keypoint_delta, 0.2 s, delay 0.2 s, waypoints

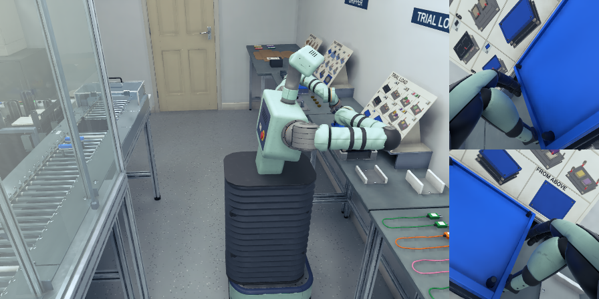R 624 780 1506, 0 97 25, 100 1 -3, 70, tips 13 -2 104, 18 81 105, 3 81 105. L 616 770 1725, 1 99 16, -99 3 -13, 66, tips 3 -2 104, 13 -82 105, 3 -80 105. Base. Camera 877, -1 47 88, 100 3 0

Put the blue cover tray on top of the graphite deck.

R500498498489500501511500499t516489497i505510499m500508500 L500500502486500499514500501t508511500i504496500m500492500 B500499500
